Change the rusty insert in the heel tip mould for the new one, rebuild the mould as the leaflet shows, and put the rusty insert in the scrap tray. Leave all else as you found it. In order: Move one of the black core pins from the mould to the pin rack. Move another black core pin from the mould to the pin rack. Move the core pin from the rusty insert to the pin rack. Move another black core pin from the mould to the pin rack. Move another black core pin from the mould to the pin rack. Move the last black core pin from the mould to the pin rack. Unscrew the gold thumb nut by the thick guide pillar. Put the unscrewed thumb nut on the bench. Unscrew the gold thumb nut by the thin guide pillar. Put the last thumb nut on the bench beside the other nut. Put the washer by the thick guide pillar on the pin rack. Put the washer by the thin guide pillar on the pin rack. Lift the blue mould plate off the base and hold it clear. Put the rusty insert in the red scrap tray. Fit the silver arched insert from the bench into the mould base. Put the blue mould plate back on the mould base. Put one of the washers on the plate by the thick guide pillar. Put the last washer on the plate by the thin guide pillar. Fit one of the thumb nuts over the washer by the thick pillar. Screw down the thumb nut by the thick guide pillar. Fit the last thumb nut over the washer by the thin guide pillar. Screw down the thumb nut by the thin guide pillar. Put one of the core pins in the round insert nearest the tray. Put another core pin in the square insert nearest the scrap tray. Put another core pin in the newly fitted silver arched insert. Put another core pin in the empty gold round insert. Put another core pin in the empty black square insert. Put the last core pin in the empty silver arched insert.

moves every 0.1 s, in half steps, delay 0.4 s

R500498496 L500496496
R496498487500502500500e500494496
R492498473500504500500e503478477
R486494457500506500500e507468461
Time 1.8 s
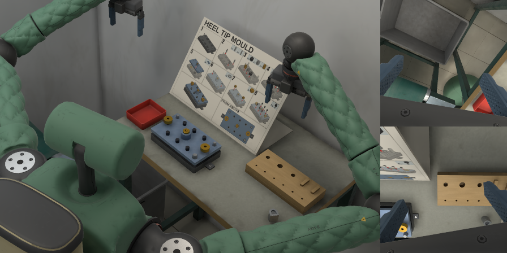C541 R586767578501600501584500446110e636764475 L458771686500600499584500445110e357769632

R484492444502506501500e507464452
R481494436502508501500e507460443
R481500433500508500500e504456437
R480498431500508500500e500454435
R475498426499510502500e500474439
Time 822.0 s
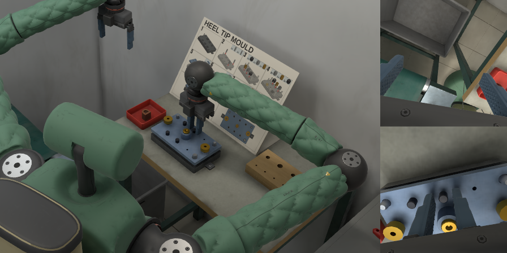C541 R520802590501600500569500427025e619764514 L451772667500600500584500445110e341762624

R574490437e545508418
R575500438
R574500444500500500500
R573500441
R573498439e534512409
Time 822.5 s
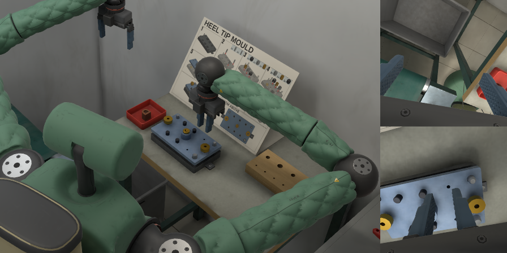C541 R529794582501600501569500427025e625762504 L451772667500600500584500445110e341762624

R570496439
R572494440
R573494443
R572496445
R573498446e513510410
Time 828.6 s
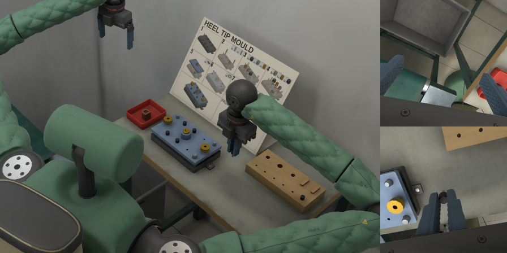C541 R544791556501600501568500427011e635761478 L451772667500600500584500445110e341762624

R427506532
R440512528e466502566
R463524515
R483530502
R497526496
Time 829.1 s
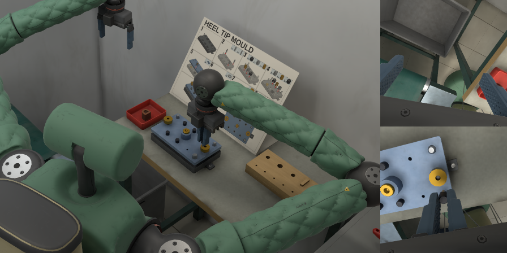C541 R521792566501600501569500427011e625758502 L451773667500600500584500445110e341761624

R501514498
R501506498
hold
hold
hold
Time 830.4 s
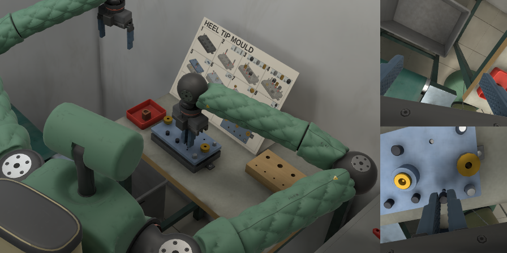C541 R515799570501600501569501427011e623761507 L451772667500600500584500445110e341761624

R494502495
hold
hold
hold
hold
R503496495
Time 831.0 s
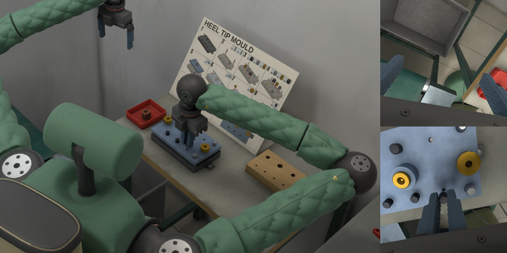C541 R514800569501600501569500427011e622761508 L451772667500600500584500445110e341761624

hold
R502498496
R501502498
R501506498
R502506496
R502506496
R502508496
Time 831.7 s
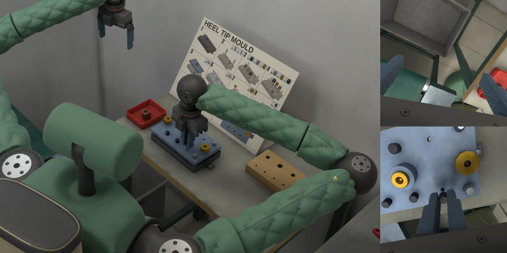C541 R514800569501600501569501427011e623761507 L451772667500600500584500445110e341761624

R502508496
R502508496
R502508496
R502506496
hold
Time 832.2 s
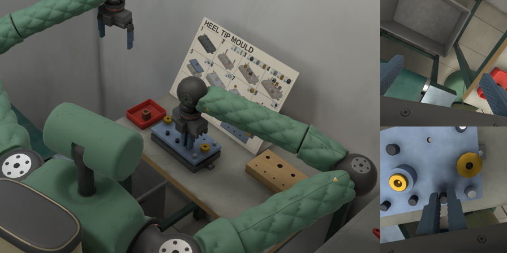C541 R514802569500600502569501427011e623763507 L451772667500600500584500445110e341761624

hold
hold
R502498496500500500515
hold
hold
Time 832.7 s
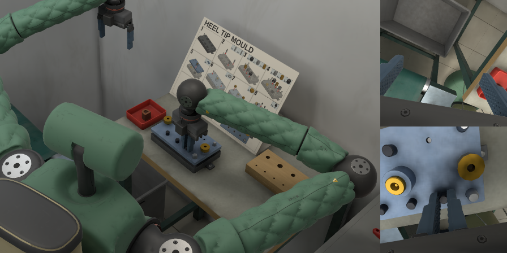C541 R514804569500600502569501427011e623764507 L451772667500600500584500445110e341761624

R500498496
hold
hold
R501498498
hold
hold
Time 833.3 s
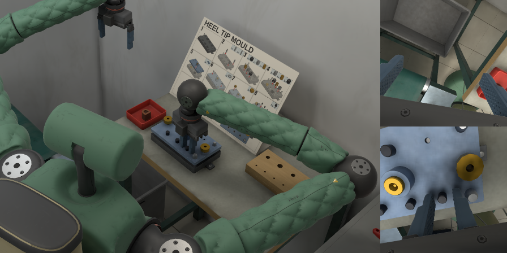C541 R514804569500600501569501427026e623764507 L451772667500600500584500445110e341761624

R499490497
R499482497
R502466496
R508456493
R533456484e517482468
R560468472 Le510508507
R578484459
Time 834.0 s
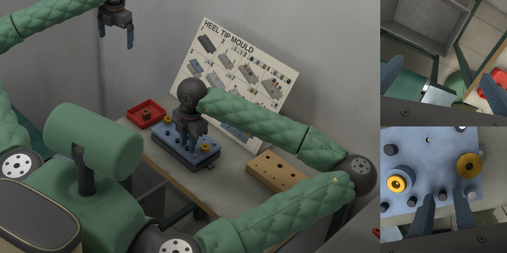C541 R515801569500600501569501427026e623762507 L451772667500600500584500445110e341761624

R585498454
R586496452
R582496450e534514405
R581496452
R580498454
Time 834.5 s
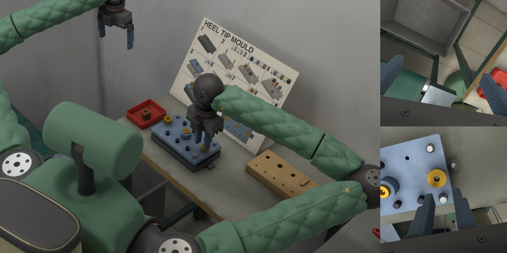C541 R530794561500600502569501427026e631761489 L451772667500600500584500445110e341762624

R579500456
R582500459498500499500
R580498458e512512412
R582496455
R584494451
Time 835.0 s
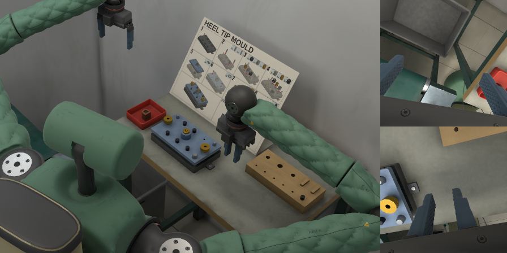C541 R552794549500600502569501427026e639766462 L451772667500600500584500445110e340762624

R586496452
R585494454
R587496455
R588500453e491508414
R587506455
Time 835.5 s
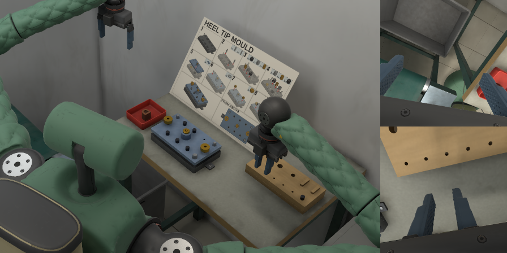C541 R573794538500600501569501427026e642769436 L451772667500600500584500445110e340762624

R570520465
R551538475
R528550485
R507546495
R501534498
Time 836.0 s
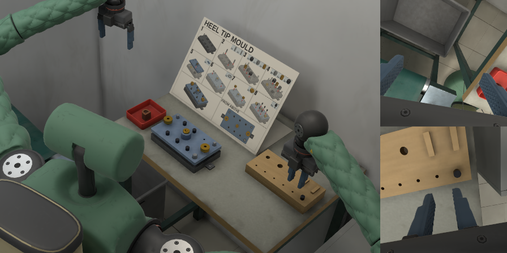C541 R595796527500600501569501427026e639772412 L451772667500600500584500445110e341762624

R498520499
hold
hold
hold
hold
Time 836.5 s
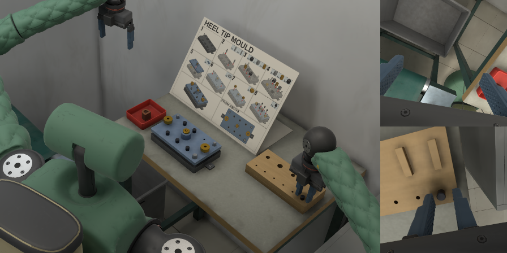C541 R599806525500600501569500427026e638775407 L451772667500600500584500445110e341762624

R498498499
R497498501
hold
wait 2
R498496499500500500473
hold
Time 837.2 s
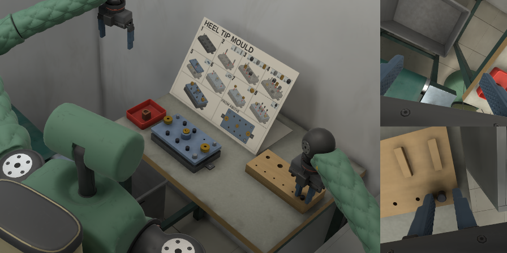C541 R599807525500600501569500427026e638775407 L451772667500600500584500445110e341762624

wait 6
R499494497
R499488497
R498474499
R498460499
R497448501
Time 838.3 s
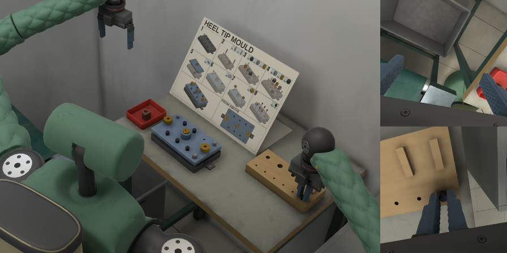C541 R599807525500600501569500427011e638775408 L451772667500600500584500445110e341762624

R491440504e507480531
R469450525 Le507500504
R443468545e514482586
R426488556
R420486558501500498500
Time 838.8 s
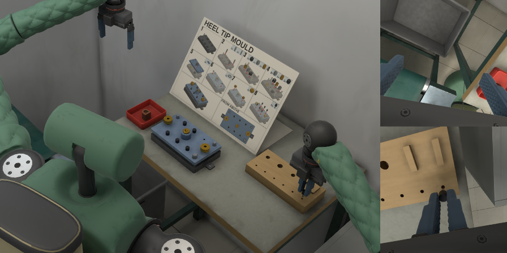C541 R599798526500600501569500427011e639773411 L451772667500600500584500445110e340761624

R420498553
R425498553e501490602
R424498555
R422496559
R424498559
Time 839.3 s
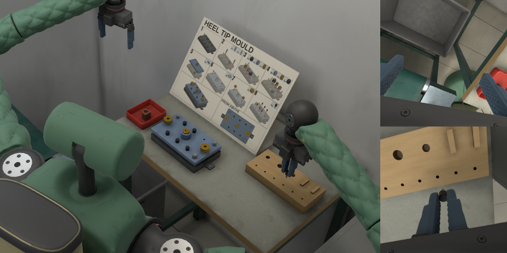C541 R584792537501600501569500427011e641769430 L451772667500600500584500445110e341762624

R426502556e484490604
R424502555
R425498553
R424498555
R424498555e468492601
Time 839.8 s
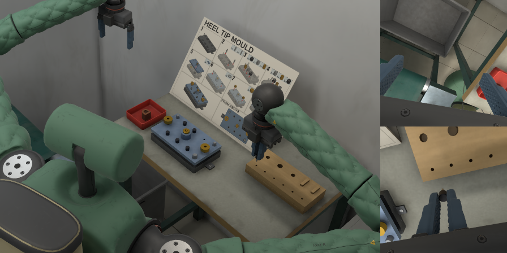C541 R562792555501600501569499427011e639765463 L451772667500600500584500445110e341762624

R424498555
R425500553
R437506548
R446510542
R467518528e478508543
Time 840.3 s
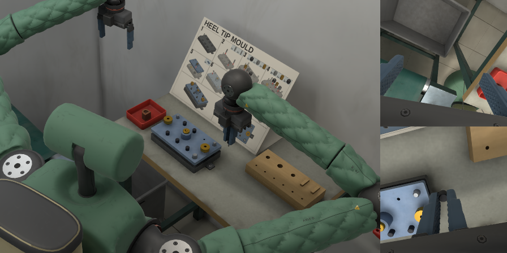C541 R542792570501600500568499427011e631762490 L451772667500600500584500445110e341762624

R482524513
R494520503
R498512499
hold
hold
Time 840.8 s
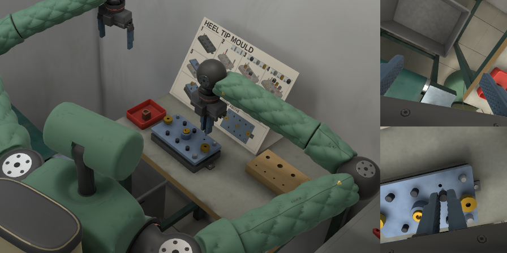C541 R528796582502600501568499427011e624762504 L451773667500600500584500445110e341763624

hold
hold
hold
R503498495
hold
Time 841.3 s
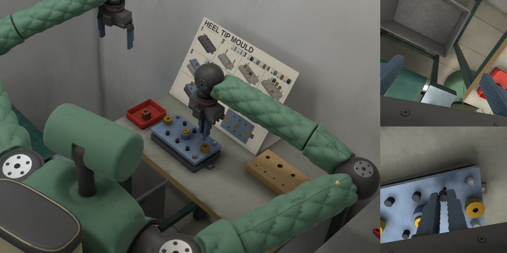C541 R527799582501600501569500427011e624763505 L451772667500600500584500445110e341762624

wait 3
R500496496
R500498496
hold
R501502498
R502504496
R500508496
R500508496
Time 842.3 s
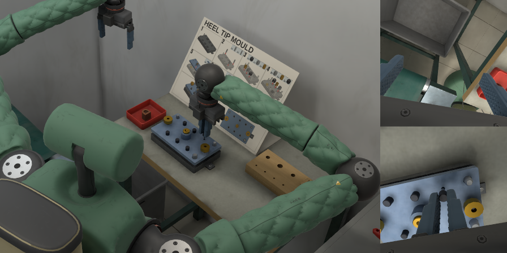C541 R528799582501600501569500427011e625764504 L451772667500600500584500445110e341762624

R500508496
R502508496
R500508496
R499506497
R499504497
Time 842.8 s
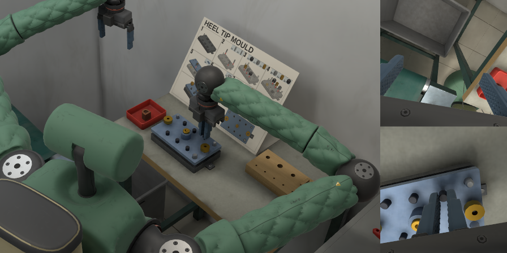C541 R528801581501600501569500427011e625765504 L451772667500600500584500445110e341762624

R502494496
hold
hold
hold
hold
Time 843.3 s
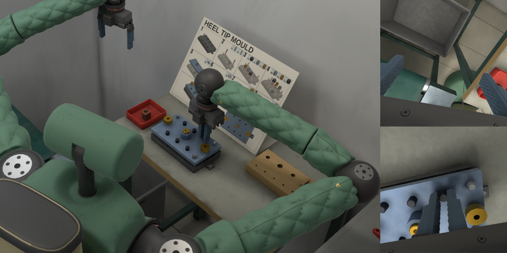C541 R528803581501600501569500427011e625766504 L451772667500600500584500445110e341762624

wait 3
R501498498
R501500498
R501500498
R501500498
R501500498
R499500497
R499500497
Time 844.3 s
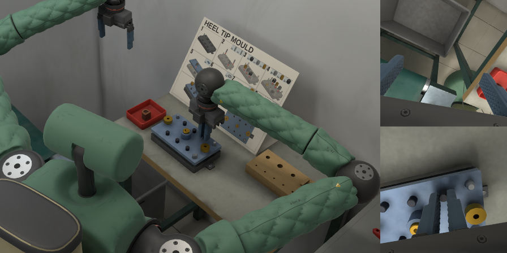C541 R528803582501600501569500427011e625766504 L451772667500600500584500445110e341762624

hold
hold
R499498497500500500514
hold
hold
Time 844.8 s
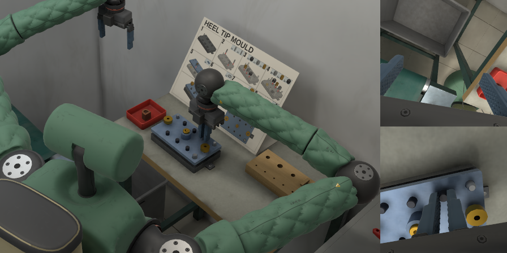C541 R528803582501600501569500427011e625766504 L451772667500600500584500445110e341762624

R501498498
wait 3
R499490497
R501482498
R501466498
R504452497
R506436492
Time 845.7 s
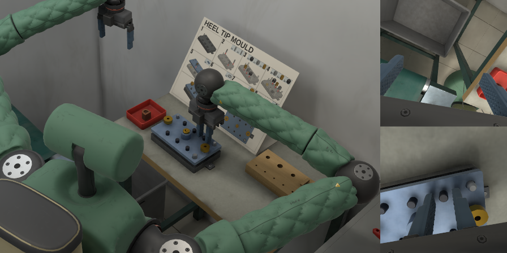C541 R528803582501600501569500427025e625766504 L451772667500600500584500445110e341762624

R515428483502500501540e504452479
R537438463502498501540
R561456444500494500540e533482429
R574472437500492500540
R577474439500492500540e534486405
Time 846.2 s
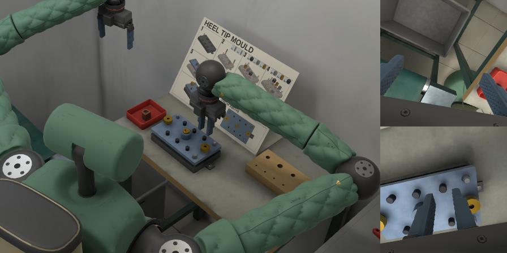C541 R528794581501600501569500427025e625762504 L451772667500600500584500445110e341762624

R577476439500492500536e529474398
R574472437500492500500
R566472438500492500500
R566476438498492499500e520512418
R569476441498490499500
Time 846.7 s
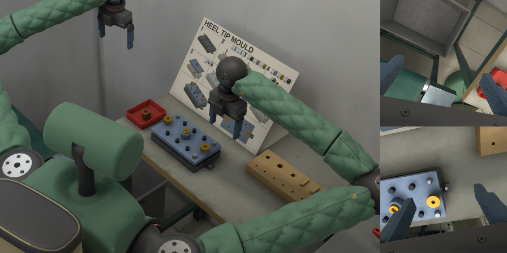C541 R546783567501600502573501431105e634752477 L451773667500600500584500445110e341763624

R571476442500490500500
R569478441499492502500
R572478436500492500500e509516414
R569480437498492499500
R564478438498492499500
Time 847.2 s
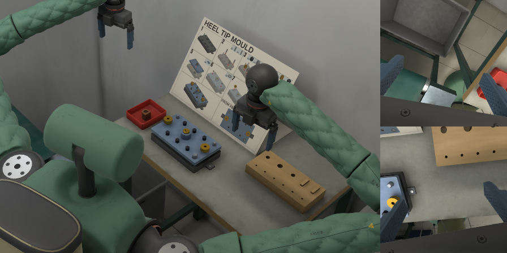C541 R564776551501600502578501438110e639755453 L451772667500600500584500445110e341763624

R551484450500494500500
R541488460500496500500
R530490473500496500500
R518490482e498500483
R507494490
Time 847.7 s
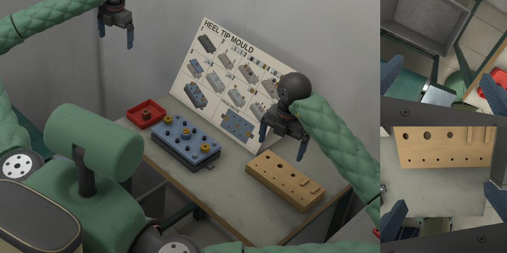C541 R581771535500600502583501444110e640759431 L451772667500600500584500445110e341762624

hold
hold
hold
hold
hold
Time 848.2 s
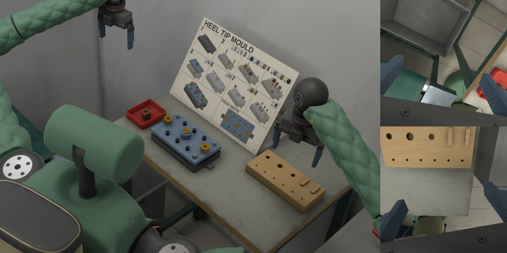C541 R587769530500600502584501446110e640759425 L451772667500600500584500445110e341763624

R498498499
hold
hold
hold
hold
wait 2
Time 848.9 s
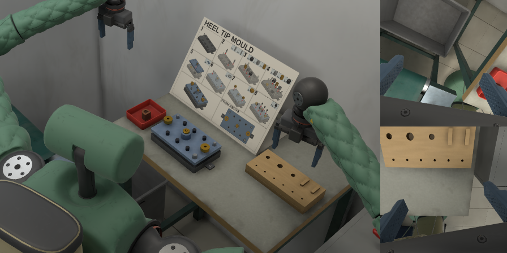C541 R587769531500600502584501446110e640759425 L451772667500600500584500445110e341763624

hold
hold
hold
hold
hold
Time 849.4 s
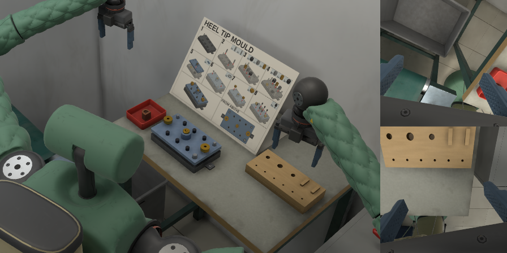C541 R587769531500600502584501446110e640759425 L451772667500600500584500445110e341763624

hold
hold
hold
hold
hold
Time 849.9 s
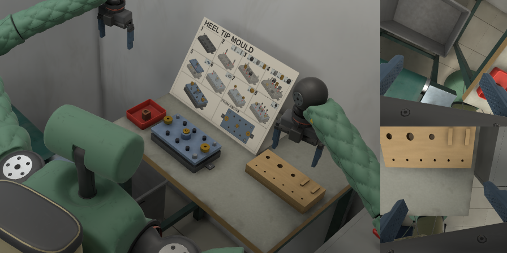C541 R587769531500600502584501446110e640759425 L451772667500600500584500445110e341763624

done
